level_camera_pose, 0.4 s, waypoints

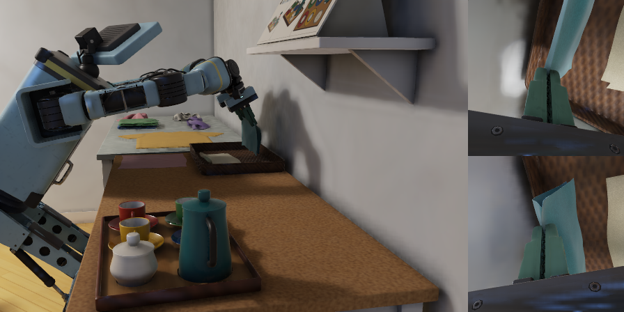R 69 212 1667, 46 88 10, -87 47 -17, 2. L 32 212 1856, 46 88 9, -87 47 -17, 2. Base. Camera 378, 0 20 98, 100 0 0
R517553667546588510413547483002 L508553714546588509413547483002 B500500500

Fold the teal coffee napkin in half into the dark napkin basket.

R528556671552585510417553483000 L519556719551585510416552484000
